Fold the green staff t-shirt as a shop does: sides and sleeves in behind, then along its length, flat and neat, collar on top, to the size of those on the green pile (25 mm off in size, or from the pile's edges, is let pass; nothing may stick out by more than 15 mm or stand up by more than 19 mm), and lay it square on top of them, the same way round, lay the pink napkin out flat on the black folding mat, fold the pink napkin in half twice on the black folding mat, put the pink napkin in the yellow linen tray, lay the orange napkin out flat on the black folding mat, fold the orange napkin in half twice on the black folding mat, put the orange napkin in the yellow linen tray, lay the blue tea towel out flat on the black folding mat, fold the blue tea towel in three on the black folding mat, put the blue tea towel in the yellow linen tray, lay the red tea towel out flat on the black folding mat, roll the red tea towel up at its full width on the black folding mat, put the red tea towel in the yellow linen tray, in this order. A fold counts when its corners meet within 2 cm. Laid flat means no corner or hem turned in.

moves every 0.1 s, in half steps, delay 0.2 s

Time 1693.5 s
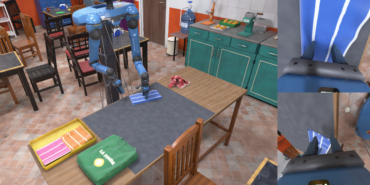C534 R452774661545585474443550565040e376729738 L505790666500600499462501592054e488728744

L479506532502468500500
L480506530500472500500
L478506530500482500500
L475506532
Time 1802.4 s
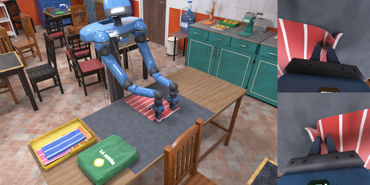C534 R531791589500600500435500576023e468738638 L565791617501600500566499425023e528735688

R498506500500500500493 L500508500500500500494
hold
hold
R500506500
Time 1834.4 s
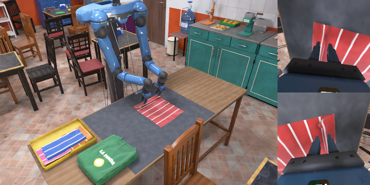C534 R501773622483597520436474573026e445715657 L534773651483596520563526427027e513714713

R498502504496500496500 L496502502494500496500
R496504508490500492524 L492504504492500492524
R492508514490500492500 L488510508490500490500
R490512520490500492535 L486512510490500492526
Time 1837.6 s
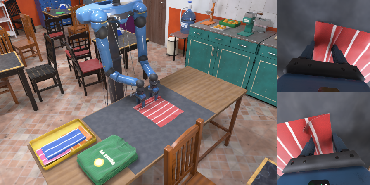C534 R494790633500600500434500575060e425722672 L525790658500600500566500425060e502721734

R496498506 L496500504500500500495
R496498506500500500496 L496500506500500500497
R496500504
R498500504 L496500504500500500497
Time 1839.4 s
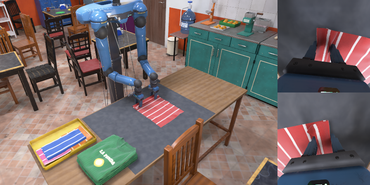C534 R490790632500600500434500575046e422722674 L526790663500600500566500425046e501722738

R496498494 L504500506
L502498504
R498500498
L500500500
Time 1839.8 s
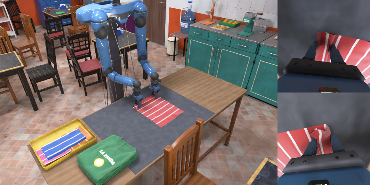C534 R488790631500600500434500575046e421722674 L528790664500600500566500425046e501722739

hold
hold
R502498500494500494500 L500498498494500494500
R502494500488500490500 L500494498488500490500
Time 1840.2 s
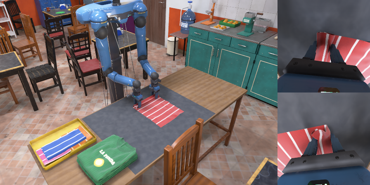C534 R488790630500600500434500575046e421722674 L528790664500600500566500425046e501722739

R502492504484500488500 L500492500486500488500
R502490504484500486500 L498490500486500486500
R502488504486500486500 L498488500484500486500
R502488504486500488504 L498490500484500488504
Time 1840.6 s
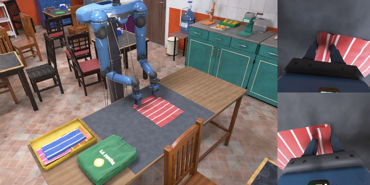C534 R488789631508599491435512575046e417722677 L528789664507599492565489425046e500722744

R502492504486500488500 L498492500486500488500
R500494504486500488493 L498492500486500488495
R496496504488500490500 L496496504488500490500
R494498506490500492490 L494498506490500492485
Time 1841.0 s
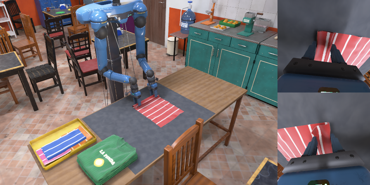C534 R489787631517597480437526573046e410722681 L527787664517597481563474427050e497722751

R494500508492500492485 L494498506492500492500
R496500508492500492491 L494498506492500494493
R496500504492500494500 L496500504492500494500
R496500502492500494500 L498502504492500494500
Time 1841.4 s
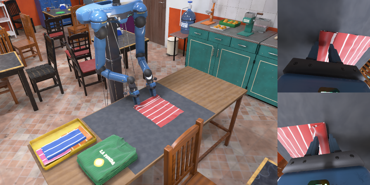C534 R487786633523594473439535571029e403721684 L526786665523594474561465429029e496722758

R498500502496500496500
R500500500502500502500 L498500500502500502500
R500502500508500506500 L500502500508500506500
R502506498512500510500 L500506500512500510500
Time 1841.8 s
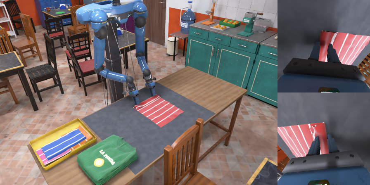C534 R487786634526592470440540569028e400720685 L526786666526592470560460431028e496721761

R502508498514500512500 L500508498514500512500
R500508498512500512500 L502508500514500510500
R500508500512500510500 L502506500512500510500
R500506500514500510503 L500506500512500512503
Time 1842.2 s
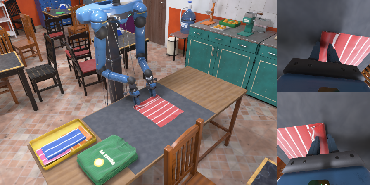C534 R487788633519596478437529572028e405721684 L526788665519596478563471428028e496722757

R500504500514500512500 L500506500514500512500
R498504502512500512489 L498506502514500510489
R498502502510500508500 L498502502510500508500
R498500502508500506478 L498500502508500508479
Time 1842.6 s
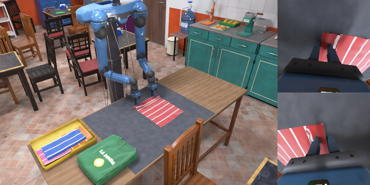C534 R487789633511599487435517574031e411722681 L526789666511599488565484426028e498722750

R496500504506500506500 L496498502506500506500
R496500504506500506500 L496500504506500506500
R498500502504500504500
hold
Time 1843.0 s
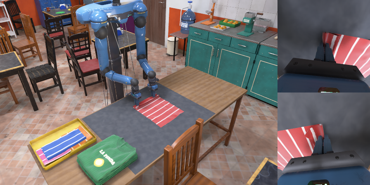C534 R486789634506600493435509575008e414722679 L525789666506600493565491425008e499722746

hold
R500500502500500500495 L500500502500500500495
hold
hold
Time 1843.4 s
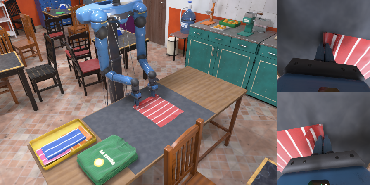C534 R486789634505600494435507575008e415722678 L525789666504600494566493425008e499722745

hold
L500502500
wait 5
R502498500502500502500 L500498500504500502500
R502494498504500504500 L502492498
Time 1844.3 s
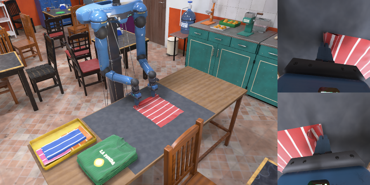C534 R486789634505600494435507575002e415722678 L525789666504600494566493425002e499722746

R504486496506500504500 L504486494504500504500
R506482496506500504500 L504482494506500504500
R506482494504500504500 L506480494506500504500
R504482492504500504500 L508480490506500504500
